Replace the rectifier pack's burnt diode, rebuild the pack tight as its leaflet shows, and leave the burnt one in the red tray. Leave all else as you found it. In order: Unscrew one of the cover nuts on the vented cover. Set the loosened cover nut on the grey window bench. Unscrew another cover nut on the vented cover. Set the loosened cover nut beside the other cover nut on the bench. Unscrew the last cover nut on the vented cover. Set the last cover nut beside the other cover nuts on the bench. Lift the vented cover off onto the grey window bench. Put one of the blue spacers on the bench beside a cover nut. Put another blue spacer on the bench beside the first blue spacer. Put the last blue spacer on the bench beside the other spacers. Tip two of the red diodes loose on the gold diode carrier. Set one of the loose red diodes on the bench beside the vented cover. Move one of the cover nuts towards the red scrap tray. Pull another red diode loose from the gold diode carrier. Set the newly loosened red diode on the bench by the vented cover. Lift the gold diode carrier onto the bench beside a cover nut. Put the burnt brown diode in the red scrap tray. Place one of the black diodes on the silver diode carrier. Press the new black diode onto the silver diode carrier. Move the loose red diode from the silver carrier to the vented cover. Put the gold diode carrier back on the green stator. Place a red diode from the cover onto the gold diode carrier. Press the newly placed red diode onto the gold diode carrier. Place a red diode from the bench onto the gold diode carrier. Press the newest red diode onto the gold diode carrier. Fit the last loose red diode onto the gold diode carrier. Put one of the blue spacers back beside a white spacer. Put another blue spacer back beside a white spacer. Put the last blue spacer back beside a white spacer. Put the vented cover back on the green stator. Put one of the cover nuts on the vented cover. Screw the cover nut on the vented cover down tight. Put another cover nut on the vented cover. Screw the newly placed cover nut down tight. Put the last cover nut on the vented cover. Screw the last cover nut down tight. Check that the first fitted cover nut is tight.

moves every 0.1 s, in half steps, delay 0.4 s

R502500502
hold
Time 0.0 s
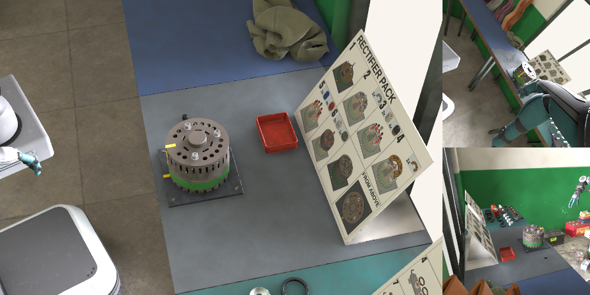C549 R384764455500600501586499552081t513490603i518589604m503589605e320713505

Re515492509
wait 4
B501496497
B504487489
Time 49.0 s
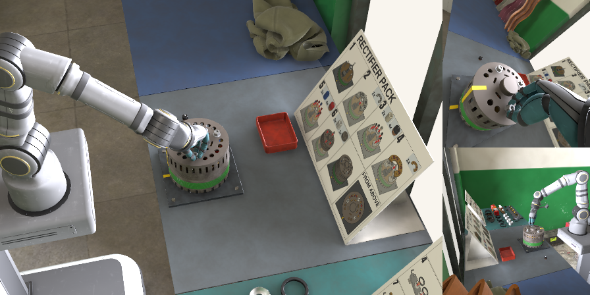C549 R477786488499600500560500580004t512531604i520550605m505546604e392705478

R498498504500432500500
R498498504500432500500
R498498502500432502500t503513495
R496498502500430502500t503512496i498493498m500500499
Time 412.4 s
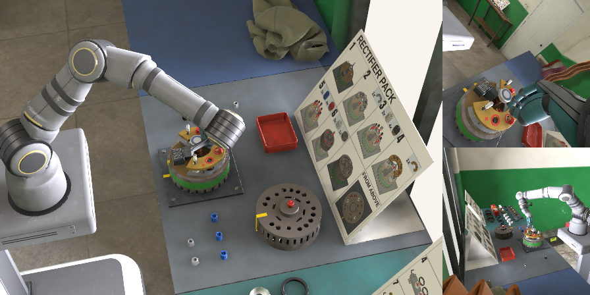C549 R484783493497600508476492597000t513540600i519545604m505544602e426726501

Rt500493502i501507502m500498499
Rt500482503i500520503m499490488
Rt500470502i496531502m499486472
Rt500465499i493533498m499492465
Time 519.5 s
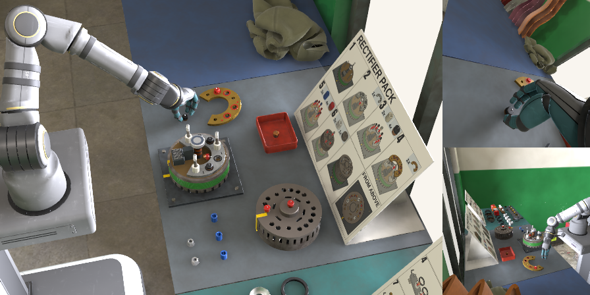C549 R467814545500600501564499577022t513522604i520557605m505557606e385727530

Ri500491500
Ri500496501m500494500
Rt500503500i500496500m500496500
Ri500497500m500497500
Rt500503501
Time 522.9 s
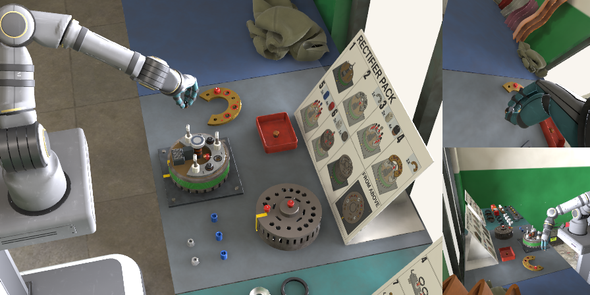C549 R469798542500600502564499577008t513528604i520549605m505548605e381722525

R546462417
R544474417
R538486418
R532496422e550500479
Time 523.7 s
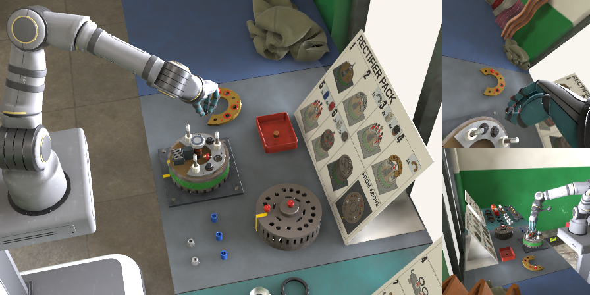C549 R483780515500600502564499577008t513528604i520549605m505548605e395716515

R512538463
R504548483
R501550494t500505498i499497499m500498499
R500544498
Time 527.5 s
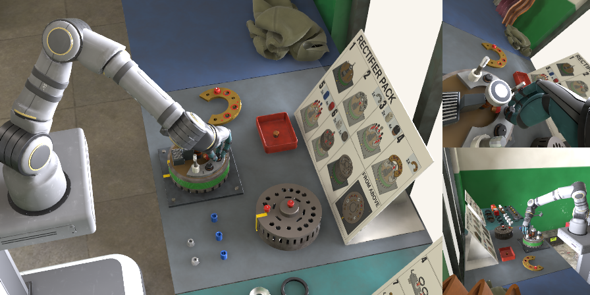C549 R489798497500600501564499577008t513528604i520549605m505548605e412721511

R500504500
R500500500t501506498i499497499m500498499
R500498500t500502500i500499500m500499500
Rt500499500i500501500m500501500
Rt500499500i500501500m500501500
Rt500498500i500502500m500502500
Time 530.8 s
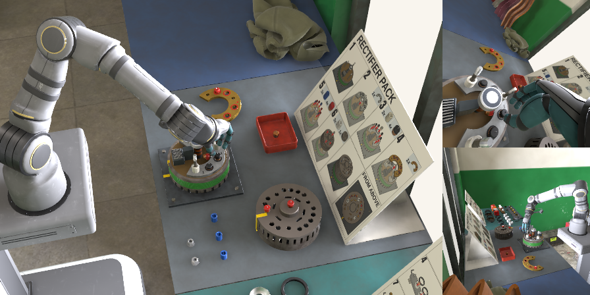C549 R489790497500600501564499577020t513523604i520556605m505556605e409718510

hold
hold
Ri500501500
Rt512503501i501511501m500504502
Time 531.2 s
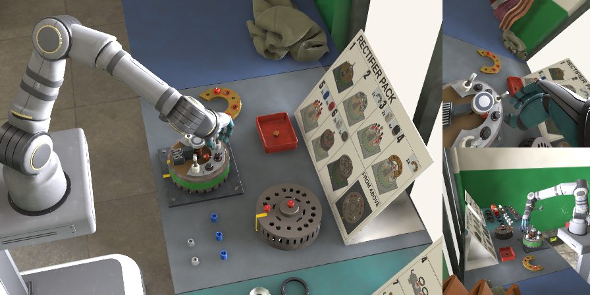C549 R490786497500600501564499577020t513523604i520556605m505556605e408717510

Rt532520494i502533497m500518504
Rt541536481i502552485m500545499
Rt531548467i501550478m499558487
Rt504549462i500532480m498551479
Rt491534472i500514488m499527484
Rt492516486i500502498
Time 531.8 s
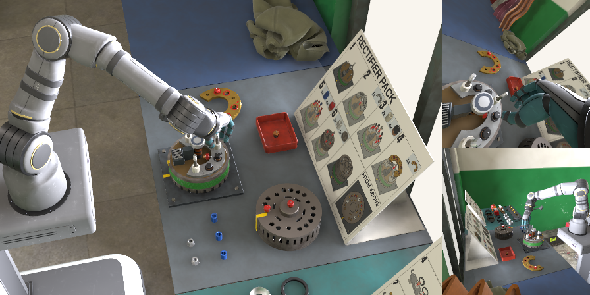C549 R490786497500600501564499577025t526527605i521568606m505562607e408717510

Rt497503498i497491509m499498501
Rt499489507i492466521m499467515
Rt492476512i493441522m500428503
Rt481465508i495435511m502422474
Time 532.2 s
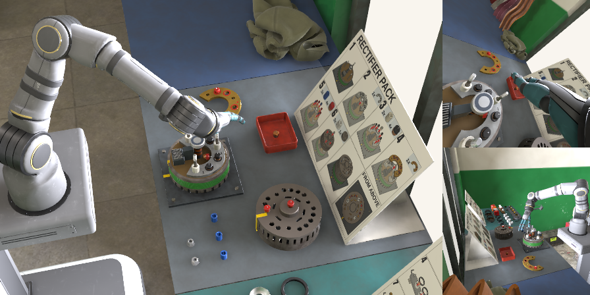C549 R490786497500600501564499577026t553581566i522617585m504623592e408717510

Rt472463498i499456501m502447458
Rt479473495i500478497
Rt487484496i501491498
Rt493493498i500498500m500499496
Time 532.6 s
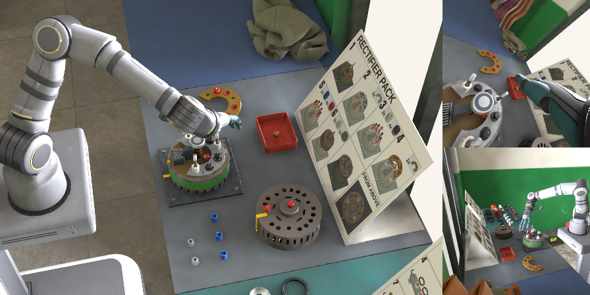C549 R490786497500600501564499577000t547577571i515588604m503590605e408717510

Rt496498498
R500508498t498499498i500499500
R498518498
R496526498
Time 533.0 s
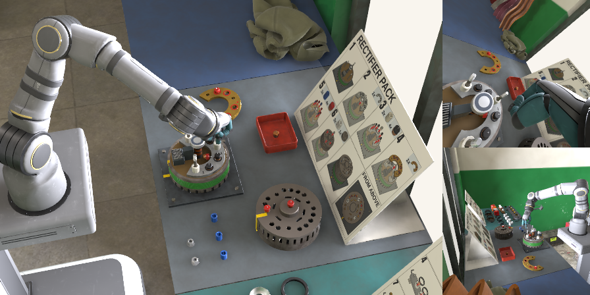C549 R490786497500600501564499577000t523540571i514542605m505537564e408717510

R496530500
R498528500
R500524498
R502518498
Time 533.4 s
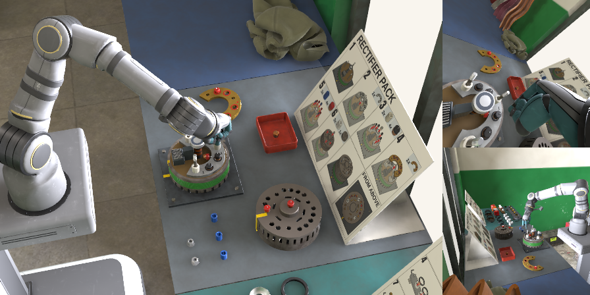C549 R490787497500600501564499577000t518537568i514540605m505537563e409718510

R500516498
R500512500
R500508498
R500508498
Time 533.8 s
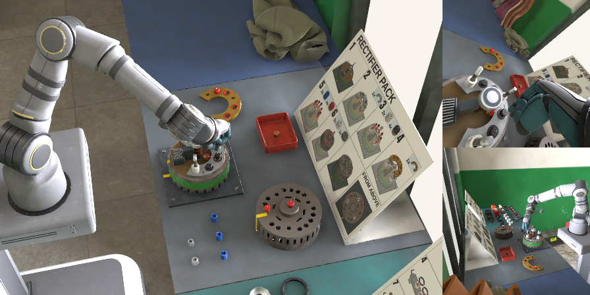C549 R489792497500600502564499577000t518537568i514541605m505537563e410719510

R500508498
R500510500
Ri500501500
R500508500i500501501
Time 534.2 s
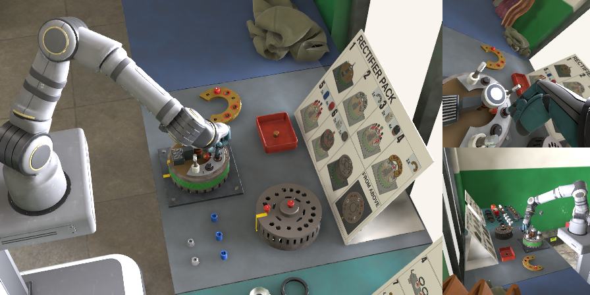C549 R489794497500600502564499577000t518537568i514541605m505537563e411719510

Ri499503501
hold
hold
Ri499503501
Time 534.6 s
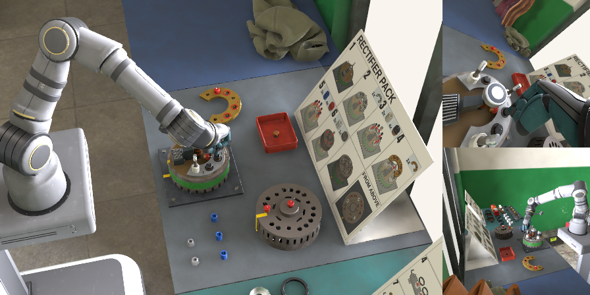C549 R489795497500600502564499577000t518537568i515538604m505537563e411719511

hold
R502502500i499504501
R502500500
R502496500
R500492500i499505502
R500490500508492497500i499505502
R500490498516484494500i500503501
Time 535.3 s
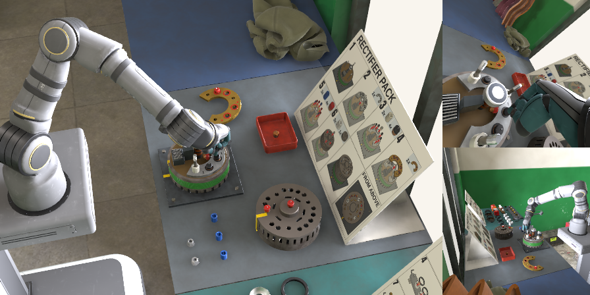C549 R489795497500600501564499577000t518537568i515537603m505537563e411719511

R502494496521478492500i500501500
R501496494523474492500i500499500
R502498496523474494500
R502500496523474494500i500499500
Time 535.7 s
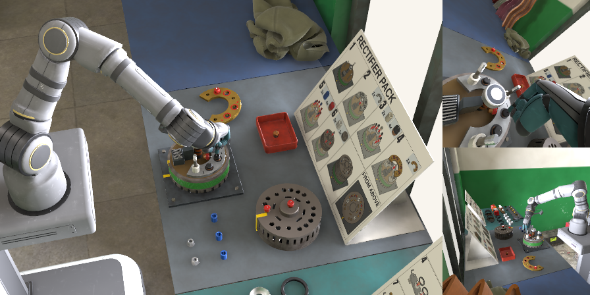C549 R489794497501600506561495579000t518537568i514541605m505537563e412719509

R504500496524474496500e547530485
R504500496524476496500e549538491
R504500498522478498500
R502502498516484498500
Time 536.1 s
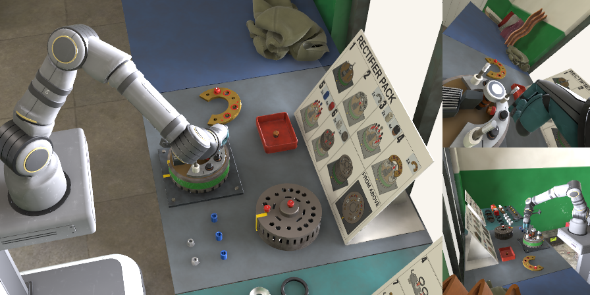C549 R489793497504598520547480586000t518537568i514541605m505537563e418720503

R500500496510492499500
R500500498
hold
hold
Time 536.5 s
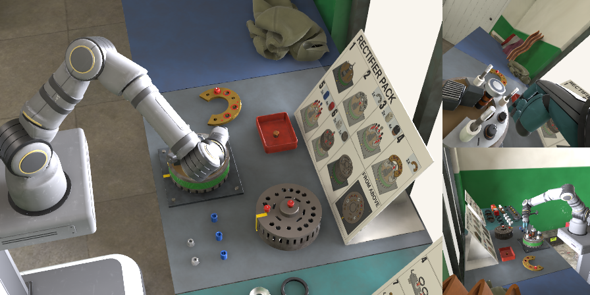C549 R489793497502595533535469588000t518537568i514540605m505537563e425725502

hold
R500490500494500501500
R500480502488504501500
R500468504480508502500
R500464504474516503500
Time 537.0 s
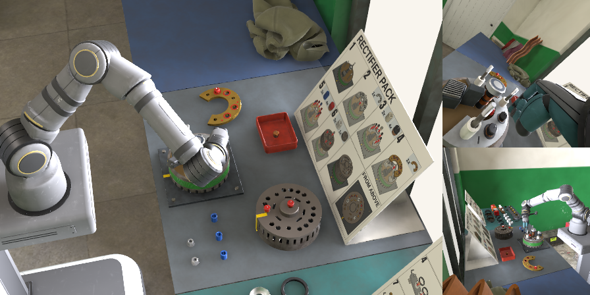C549 R489793497502594535533466588000t518537568i514540605m505537563e427727501

R500462504470522505500
R500468502470526505500
R500474502475528507500
R500482502477530506500
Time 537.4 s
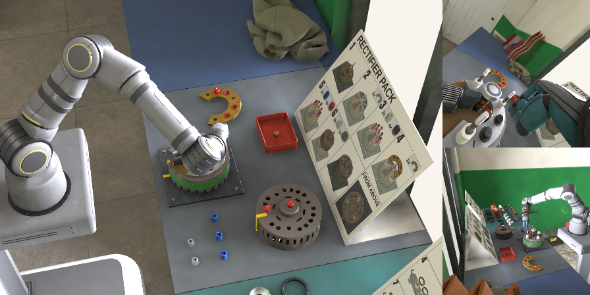C549 R489789497502596527536474590000t518537568i514540605m505537563e424724502

R500488502482528506500
R500494502486522503500
R500498500492512503500
hold
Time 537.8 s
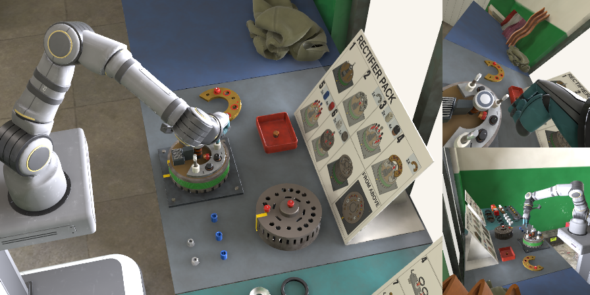C549 R489784497501600509551491585000t518537568i514540605m505537563e414720508

hold
hold
Rt500500502i500503501
Rt499498514i499515503m500501509
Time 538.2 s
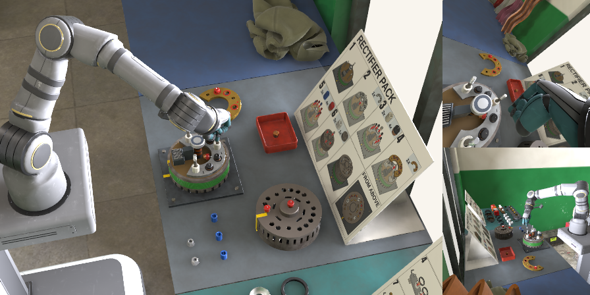C549 R489783497499600501562499579000t518537568i514540605m505537563e409719512

Rt497484532i500532504m499510528
Rt496465534i502541500m499535540
Rt496456522i504536497m500547532
Ri505523496m501540516
Rt499482498i504510497m501525502
Rt500493498
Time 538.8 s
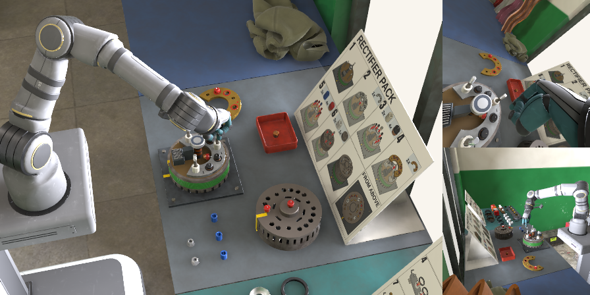C549 R489783497499600501562500579000t517535582i514552608m505537574e409719512

hold
hold
Rt500509501i500492501m501495500
Ri500491501
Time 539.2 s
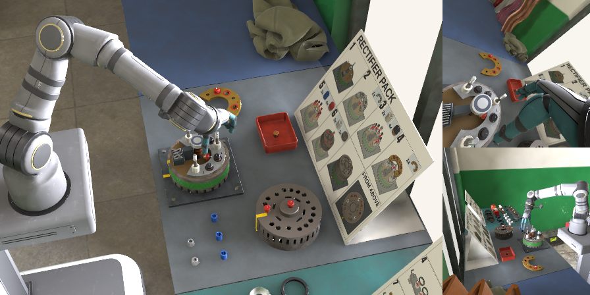C549 R489783497499600501562499579081t513493604i519588605m505584606e409719512

Ri500492501m500495500
Rt499506500i500494500m500495500
Rt499506500i500494500m500495500
Rt500506500m500495500
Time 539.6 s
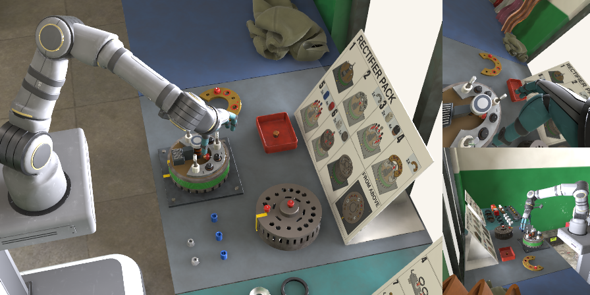C549 R489783497499600501562499579079t513494604i520585605m505586605e409719512

Rt500506500i500494500m500495500
Rt500506500i500494500m500495500
Rt500505500i500494500m500495500
Rt500505500i501495500m500495500
Rt500504500i501495500m500495500
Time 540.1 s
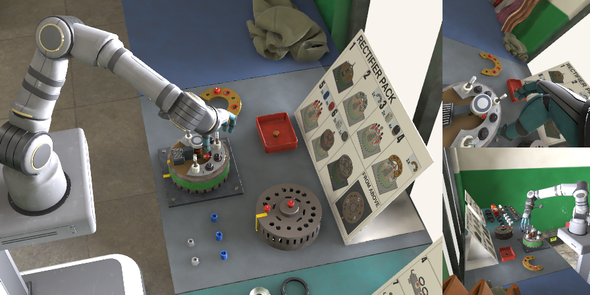C549 R489783497499600501562499579061t512504604i520575605m505580605e409719512

Rt500504500i500495500m500495500
Rt500504500i500495500m500495500
Rt500504500i500495500m500495500
Rt500504500i500495500m500495500
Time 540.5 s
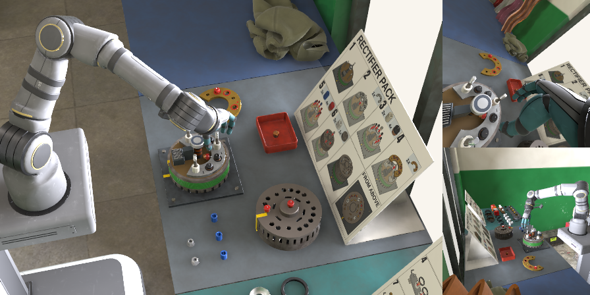C549 R489783497499600501562499579048t513510604i520568605m505573605e409719512

Rt500504500i500495500m500495500
Rt500504500i500495500m500495500
Rt500504500i500495500m500495500
Rt500504500i500495500m500495500
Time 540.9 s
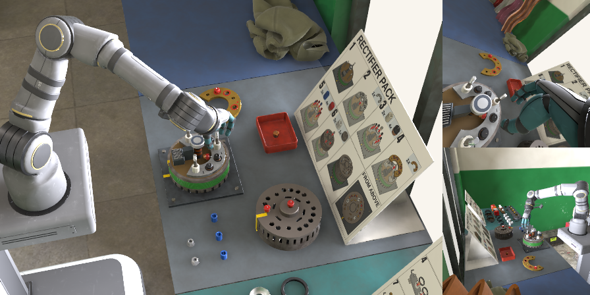C549 R489783497499600501562499579038t513514604i520563605m505568605e409719512

Rt500504500i500495500m500495500
Rt500504500i500495500m500495500
Rt500504500i500495500m500495500
Rt500504500i500495500m500495500
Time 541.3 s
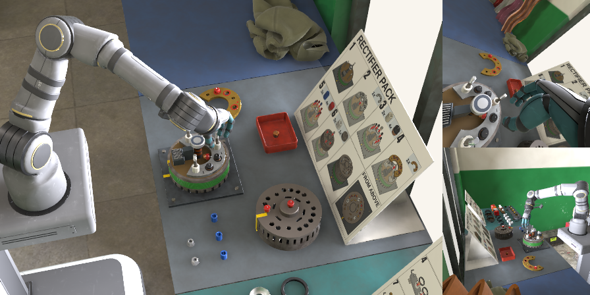C549 R489783497499600501562499579028t513519604i520557605m505562605e409719512

Rt500504500i500495500m500495500
Rt500505500i500495500m500495500
Rt500505500i500495500m500495500
Rt500505500i500495500m500495500
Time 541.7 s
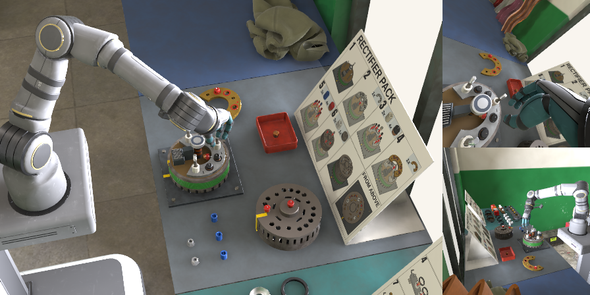C549 R489783497499600501562499579016t513523605i520550605m505555605e409719512

Rt500505500m500495500
Rt500505500m500495500
Rt500505500m500495500
R500502500t500504499i499499499m500499499
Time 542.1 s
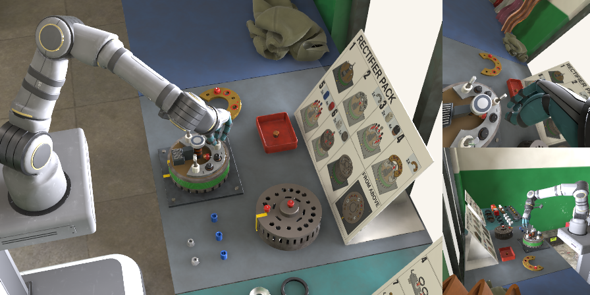C549 R489783497499600501562499579007t513528605i520545606m505550605e409719512

R500508500t502517493i497492497m499492496
R500516500t504532481i495484492m498485490
R502524498t508542466i492476485m498478484
R502528498m498480485
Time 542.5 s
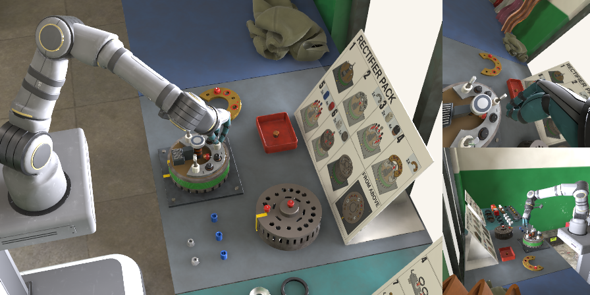C549 R489783497499600501562499579000t513533605i520542606m505544605e409719512

R500532498t508536469
R500530498t508534471i493480487m498481486
R502526500t507530473m498486489
R502518500t507522481i494483489m499494496
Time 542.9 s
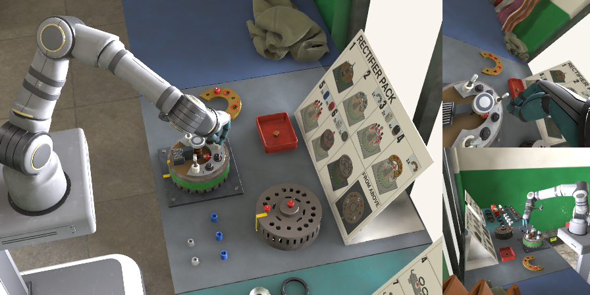C549 R489786497499600501562499579000t512541602i519539605m505540604e410720512

Rm499495497
Rt506520483
Rt506520482
hold
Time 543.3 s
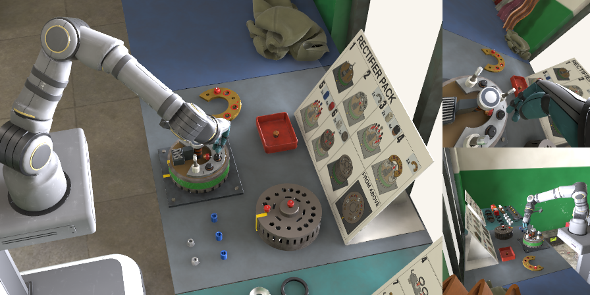C549 R489791497499600501562499579000t513554595i518535602m504528595e412721513

Rm499494495
Rt506518484i495485490m499496496
Rt503505496i498495496m500504502
Rt501484507i501509502m501517507
Rt500473509i502515503m502520508
Ri502514503m502520508
Rm501520508
Rt499474510i502512503
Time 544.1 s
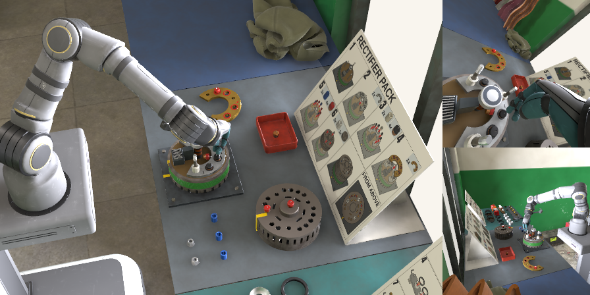C549 R489792497499600501562499579000t513554595i518535602m504530597e412721513

hold
hold
Rm501516508
hold
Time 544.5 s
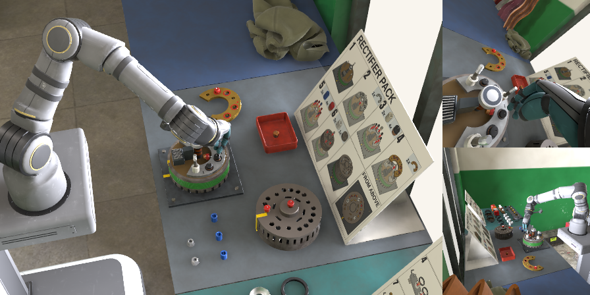C549 R489792497499600501562499579000t514552594i519540602m504533597e412721513

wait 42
R500504498t499479509i501510504m501513508
R498506498t499481509i501507504m501511508
R498508498t500485507i501507503m501510506
R498508498t499481508i501507504m501511507
hold
hold
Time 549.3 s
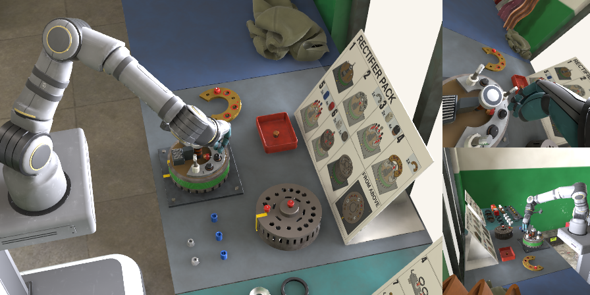C549 R489793497499600501562499579000t513550596i519540601m504537598e412721513

Ri501507502
hold
hold
Rt499477507i502511502m501516506
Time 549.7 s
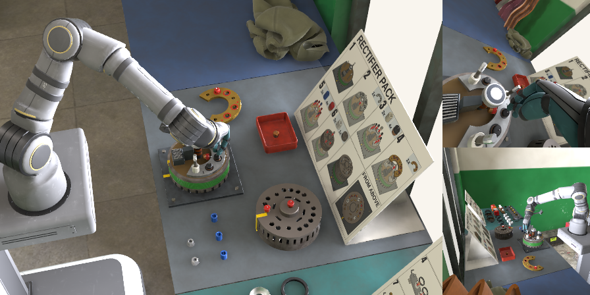C549 R489794497499600501562499579000t514550597i519540603m504536599e412722513

Rt499472507i501517502m501521506
Rt499467508i502520503m501523506
Rt499467508i502521504
Rm501524508
Rm501522508
Ri499509501
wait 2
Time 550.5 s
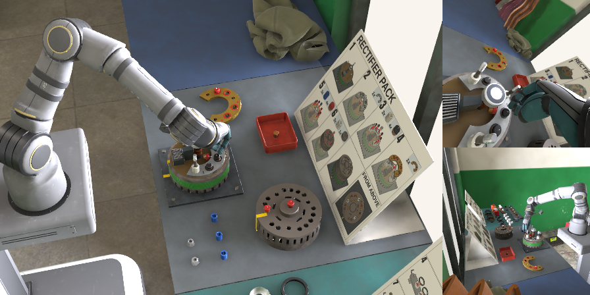C549 R489794497499600501562499579000t514548596i519543602m504540597e412722513

hold
hold
hold
hold
